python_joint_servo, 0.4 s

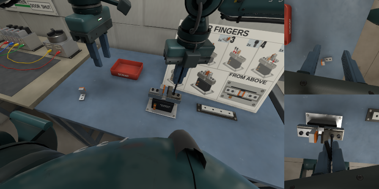R joints 114 17 -98 99 -67 86 61, 400 -8 1030, 0 0 -100, 32 -95 0, 5. L joints 117 57 -90 116 -66 104 -28, 366 231 1084, 0 0 -100, -100 0 0, 42. Torso joints 356. Base. Head 17 50. Camera 103 23 1280, 62 19 -76, 29 -96 0
right.servo_j([1.985, 0.294, -1.706, 1.723, -1.178, 1.505, 1.067])
right.gripper.move(0.005)
left.servo_j([2.039, 0.995, -1.568, 2.030, -1.156, 1.809, -0.488])
left.gripper.move(0.042)
torso.move(0.356)
base.move(0.000, 0.000, 0.000)
head.move(0.296, 0.870)

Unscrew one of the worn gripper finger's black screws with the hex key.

right.servo_j([2.094, 0.284, -1.831, 1.736, -1.086, 1.403, 1.979])
right.gripper.move(0.000)
left.servo_j([2.041, 0.995, -1.568, 2.030, -1.155, 1.810, -0.489])
